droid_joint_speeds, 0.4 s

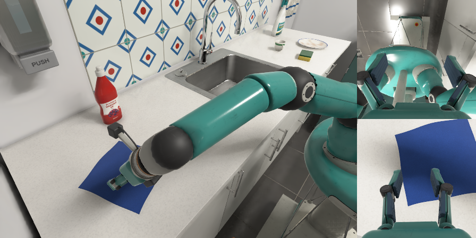R joints 17 52 44 -59 62 -101, 651 -557 79, 18 -61 -77, -98 -21 -5, 50. L joints -50 29 78 -13 88 52, 366 -71 252, 0 0 -100, 0 -100 0, 96. Torso joints 540. Camera 771 -242 519, -55 -53 -64, -69 72 -1

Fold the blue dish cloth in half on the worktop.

[0.10, 0.31, -0.40, -0.01, -0.20, -0.49, 0.48, 0.00, 0.00, 0.00, 0.00, 0.00, 0.00, 0.00, 0.000]
